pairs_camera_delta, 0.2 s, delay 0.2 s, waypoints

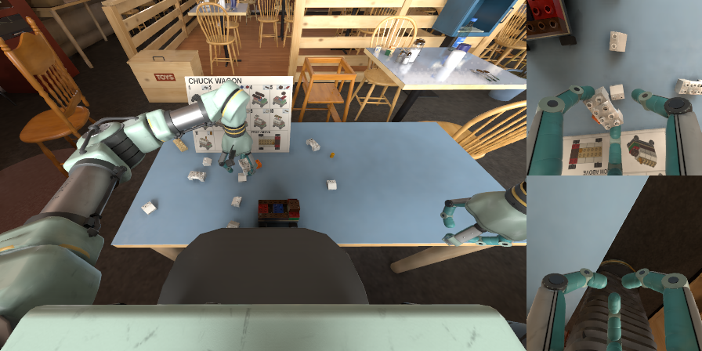R 457 141 424, 0 62 79, 0 79 -62, 24, tips 0 -20 132, 18 10 132, -17 10 133. L -78 -33 611, 0 62 79, -92 31 -25, 64, tips 0 37 146, 37 -19 147, -37 -19 147. Base. Head 0 52. Camera 1281, 0 -62 -79

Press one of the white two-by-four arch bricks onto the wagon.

R: position x=+0 y=+0 z=+0 rotation rx=+0.0 ry=-0.1 rz=-0.5 grip=+1 thumb thumb_x=+0 thumb_y=+0 thumb_z=+0 index index_x=+0 index_y=+0 index_z=+0 middle middle_x=+0 middle_y=+0 middle_z=-1 | L: position x=+60 y=+56 z=-45 rotation rx=+0.0 ry=+4.9 rz=+6.3 grip=-15 thumb thumb_x=+0 thumb_y=+0 thumb_z=+0 index index_x=-28 index_y=+5 index_z=-8 middle middle_x=+28 middle_y=+4 middle_z=-8 | base forward=+0 left=+0 turn_left=+0.0 | head pan=+0.1 tilt=+0.0
